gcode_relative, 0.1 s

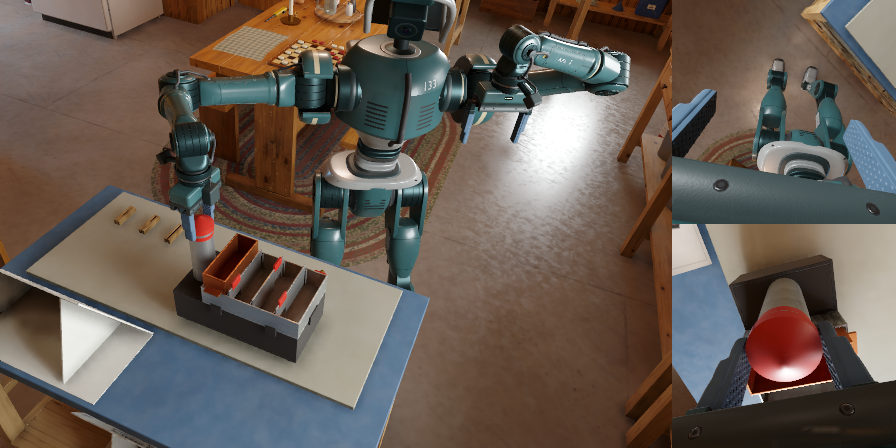R 406 -484 257, 0 0 -100, -86 51 0, 56. L 317 149 418, 0 0 -100, 0 -100 0, 110. Base. Camera 1257 -388 1000, -74 17 -65, 14 99 9

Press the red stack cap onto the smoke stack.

T1 G91 G1 X0.0 Y0.0 Z0.0 A0.0 B0.0 C0.0 S46.5
